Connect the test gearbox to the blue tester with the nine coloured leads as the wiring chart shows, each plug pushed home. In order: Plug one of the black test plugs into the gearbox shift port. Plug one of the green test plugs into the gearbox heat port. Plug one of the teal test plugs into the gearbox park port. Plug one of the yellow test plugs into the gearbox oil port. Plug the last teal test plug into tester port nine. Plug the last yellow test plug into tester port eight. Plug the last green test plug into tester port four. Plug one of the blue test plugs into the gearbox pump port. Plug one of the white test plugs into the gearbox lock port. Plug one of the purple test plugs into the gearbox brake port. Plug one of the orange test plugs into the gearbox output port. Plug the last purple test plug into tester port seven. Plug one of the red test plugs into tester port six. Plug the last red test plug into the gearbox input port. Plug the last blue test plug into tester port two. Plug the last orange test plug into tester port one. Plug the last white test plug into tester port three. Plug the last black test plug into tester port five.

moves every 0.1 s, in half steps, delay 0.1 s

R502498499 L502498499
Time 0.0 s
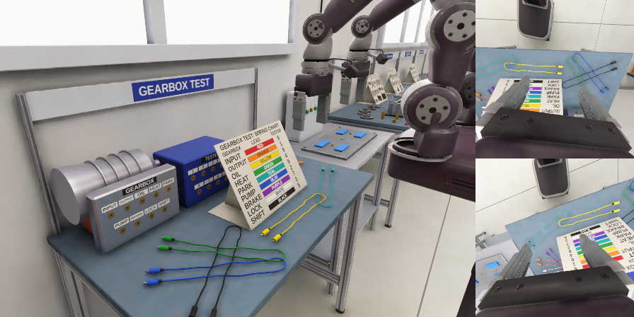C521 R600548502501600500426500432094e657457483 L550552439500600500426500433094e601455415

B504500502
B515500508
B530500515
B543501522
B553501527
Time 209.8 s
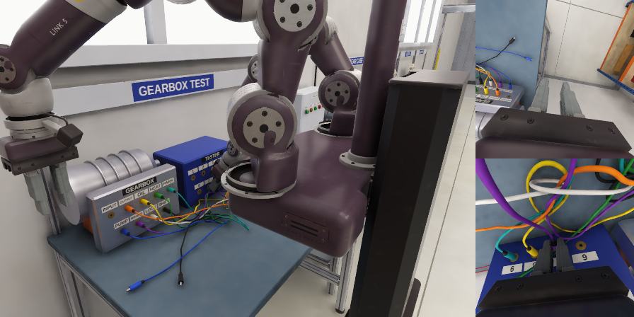C521 R479632506459584536434500425013e523518471 L422567363500600500438500422025e481476365

R497498505
hold
R493498508
R490498510
R489498511
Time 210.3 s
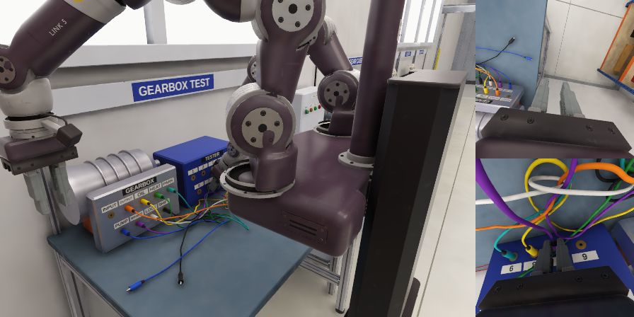C521 R479632506458583536434500425013e523519471 L421568363500600500438500422025e481476365

R489498511
hold
hold
R498498504
R504498499
R506498498
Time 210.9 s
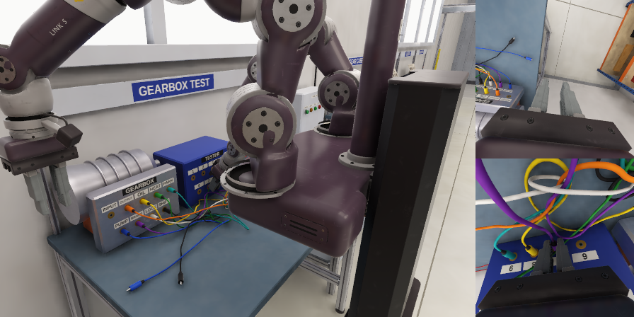C521 R479632506458583537434500425013e523519471 L421568363500600500438500422025e481476365

R508498497500502500512
hold
R503498498500500500500
hold
hold
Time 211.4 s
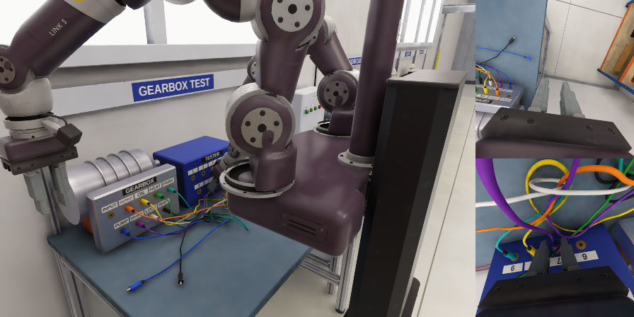C521 R479631505458583537434500425025e523518471 L421568363500600500438500422025e481476365

hold
hold
hold
R520460484
R536422471500500500504
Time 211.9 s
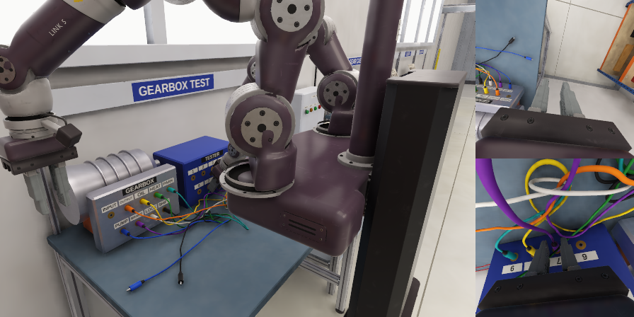C521 R481629504458583537434500425025e524515470 L421568364500600500438500422025e481476365

R538400470
R530396476500500500505
R522394483
R518394488500500500504
R515392490
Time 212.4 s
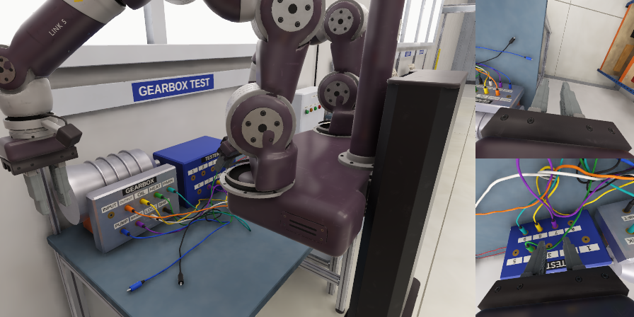C521 R488602498457582537434500425038e535491462 L421568363500600500438500422025e481476365

R515392490499500498504
R517392489
R518392488500500500504
R518392488
R517400489
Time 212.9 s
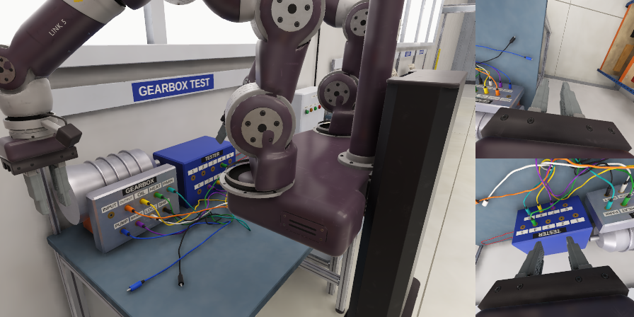C521 R491576495457582537434500425046e546473455 L421568363500600500438500422025e481476365

R511438494
R504478499
hold
hold
hold
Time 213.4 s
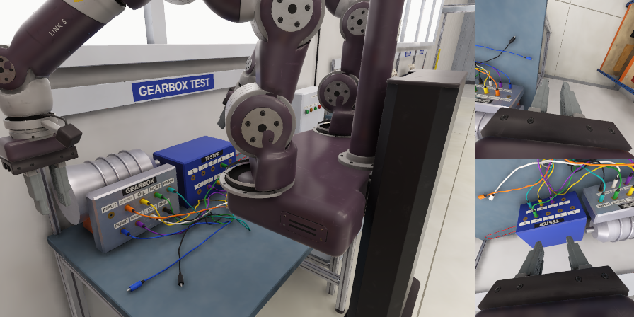C521 R493566494458583537434500425046e551461451 L421568363500600500438500422025e481476365

hold
B500497500
B500489500
B500477500
B500464500
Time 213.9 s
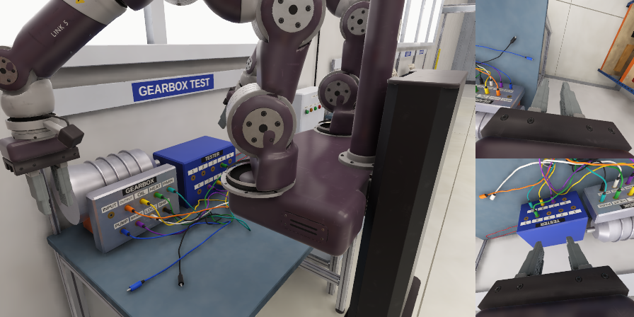C521 R495566497458583538434500425046e554461455 L423568366501600501438501422025e484476369

B500453500
B499444500
B499438500
B499434500
B500433500
